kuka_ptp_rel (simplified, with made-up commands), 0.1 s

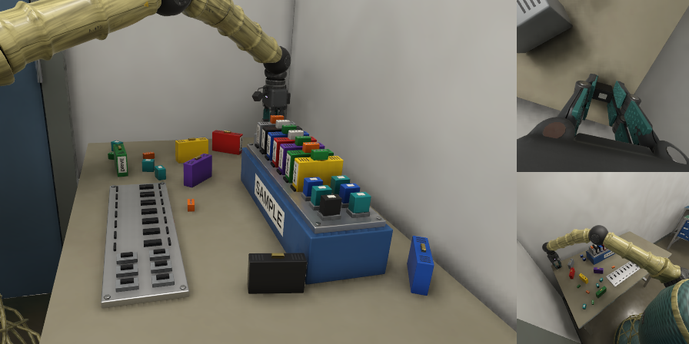R joints 113 1 12 51 -13 -63 33, 1004 -156 35, 0 0 -100, 39 92 0, 29. Torso joints 556. Base. Camera -18 -1094 435, 67 65 -37, 71 -70 5

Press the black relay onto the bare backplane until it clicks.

PTP_REL {A1 0.41, A2 0.01, A3 0.00, A4 0.20, A5 0.05, A6 -0.19, A7 0.01}
GRIP(1.1)
